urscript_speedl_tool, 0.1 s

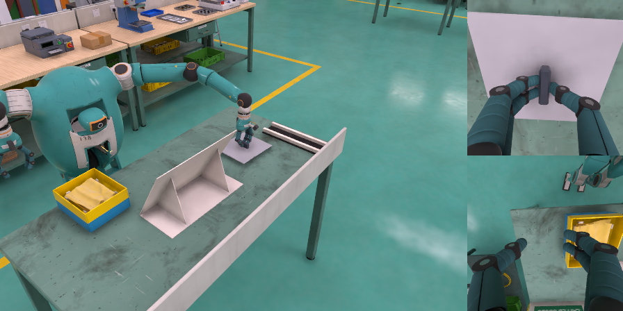R -762 797 1058, 0 100 0, 62 0 78, 58, tips 0 -38 145, 12 37 147, -12 37 147. L 49 1014 1568, 0 100 0, -67 0 -74, 10, tips 0 12 144, 12 -14 146, -12 -14 146. Base. Camera 1052, 0 57 82, 100 0 0

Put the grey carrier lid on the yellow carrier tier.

speedl(in_tool([0.000, 0.000, 0.000, 0.00, 0.00, 0.00]), a=5) # right
rq_move(136) # right
set_thumb([0.000, 0.000, 0.000]) # right
set_index([0.000, 0.000, 0.000]) # right
set_middle([0.000, 0.000, 0.000]) # right
speedl(in_tool([-0.014, 0.002, -0.075, 0.00, 0.00, 0.00]), a=5) # left
rq_move(255) # left
set_thumb([0.000, 0.000, 0.000]) # left
set_index([0.000, 0.000, 0.000]) # left
set_middle([0.000, 0.000, 0.000]) # left
set_base([0.000, 0.000, 0.00])
